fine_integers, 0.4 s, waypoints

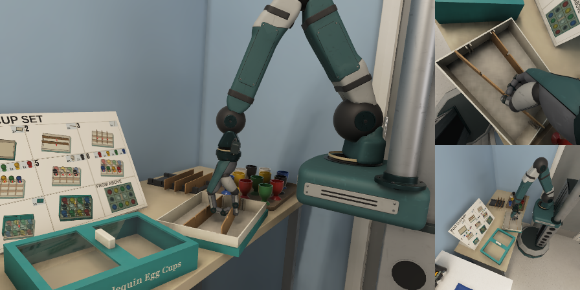R 300 152 42, -57 -20 -80, 75 26 -60, 0, tips 18 50 120, 22 60 104, 5 63 110. Base. Camera -95 908 354, 52 -84 -16, -84 -53 6
30001,15195,4245,-15488,-21808,7289,0,1813,5034,12019,2162,5973,10422,522,6318,10964,0,0,0

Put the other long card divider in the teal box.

30238,15272,7890,-16161,-21346,6854,0,1953,6332,11338,2170,5739,10349,511,6047,10856,9,0,-4
